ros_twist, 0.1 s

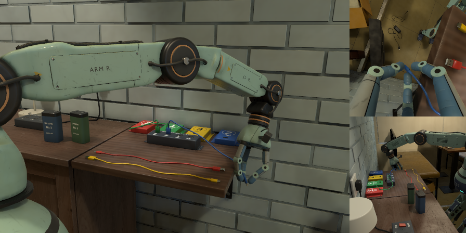R 389 -429 773, -41 17 -90, 26 96 6, 17, tips 0 -16 147, 14 9 147, -14 8 147. Base. Camera -418 -411 1159, 94 22 -26, 23 -97 1

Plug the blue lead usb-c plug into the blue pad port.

twist: {linear: {x: 0.000, y: 0.000, z: 0.000}, angular: {x: 0.00, y: 0.00, z: 0.00}}
gripper: {position: 0.015}
thumb: {thumb_x: 0.000, thumb_y: 0.025, thumb_z: 0.000}
index: {index_x: -0.026, index_y: -0.016, index_z: -0.001}
middle: {middle_x: 0.024, middle_y: -0.015, middle_z: 0.000}
cmd_vel: {linear: {x: 0.000, y: 0.000}, angular: {z: 0.00}}
